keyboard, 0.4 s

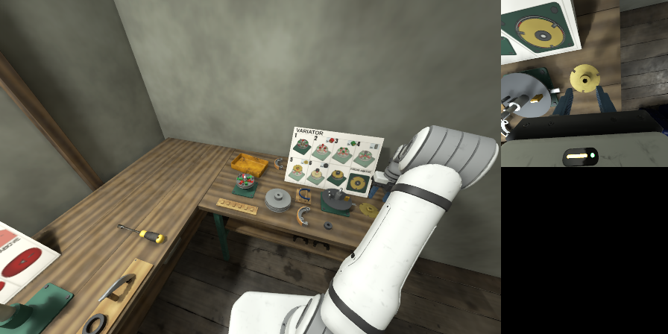R 564 571 488, 0 100 0, 93 0 -38, 44. Base. Camera 662, 0 63 77, 100 0 0

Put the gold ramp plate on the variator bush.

> d1 f31 s1
